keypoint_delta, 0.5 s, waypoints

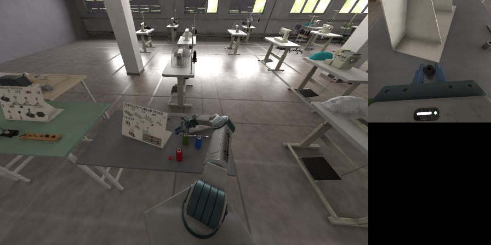R -70 817 729, -78 63 -1, -2 0 100, 25. Base. Head -27 44. Camera 867, 0 70 72, 100 0 0

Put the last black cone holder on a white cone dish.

R570411480516500628538500572 B500500500 E500500
